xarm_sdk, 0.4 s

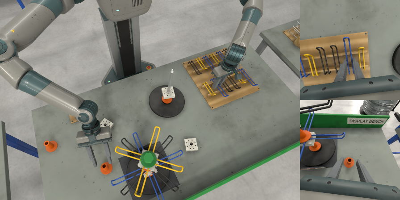R 749 -383 80, 53 -11 -84, -21 -98 0, 52. L 591 322 36, 0 0 -100, 2 -100 0, 21. Base. Camera 975 -267 944, -43 20 -88, 40 92 1
right.set_servo_cartesian([749.0, -383.3, 80.4, -179.9, -32.9, -12.1])
right.set_gripper_position(345)
left.set_servo_cartesian([591.3, 321.8, 35.7, 179.9, 0.2, 0.9])
left.set_gripper_position(139)
base.move(0.0, 0.0, 0.0)

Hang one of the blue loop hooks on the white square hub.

right.set_servo_cartesian([748.8, -383.6, 80.5, -179.9, -32.9, -12.1])
left.set_servo_cartesian([584.2, 239.6, 85.5, 180.0, 0.4, 28.4])
left.set_gripper_position(0)
